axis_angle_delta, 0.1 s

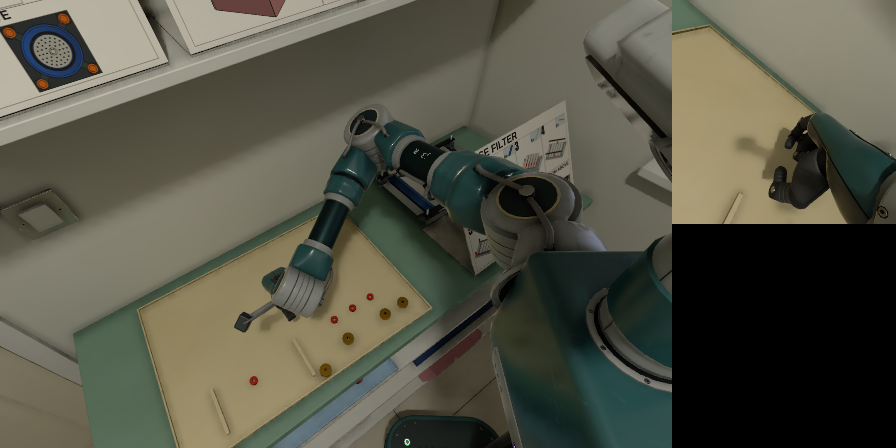R 447 -261 929, 0 0 -100, 59 -81 0, 16, tips 17 25 106, 17 69 108, 6 43 74, -10 40 66, -21 39 59. Base. Camera 259 112 1649, 8 -65 -76, -100 -4 -7

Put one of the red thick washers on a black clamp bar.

position: 1.5 4.4 -0.7; rotation: 0.73 0.16 0.66 0.1; gripper: 1.6; thumb: 0.0 0.0 0.0; index: 0.0 0.0 0.0; middle: 0.0 0.0 0.0; ring: 0.0 0.0 0.0; little: 0.0 0.0 0.0
base: 0.0 0.0 0.0
